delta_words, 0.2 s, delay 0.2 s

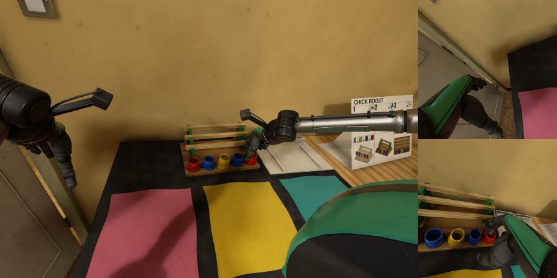R 175 392 514, -24 97 10, 24 -4 97, 53, tips 15 13 125, 24 81 126, 6 80 126, -10 40 66, -21 39 60. L -281 295 294, 0 100 0, 61 0 -79, 96, tips 15 12 123, 21 -106 124, 4 -106 125, -13 -107 122, -28 -104 102. Base. Head -38 28. Camera 1302, 5 56 83, 100 -9 0

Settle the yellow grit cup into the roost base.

R left 60 down 20 away 16 tipaway 1 cw 6 tipleft 4 open 1t500500500i499500500m500500500r500500499l501500499 L right 0 B500500500
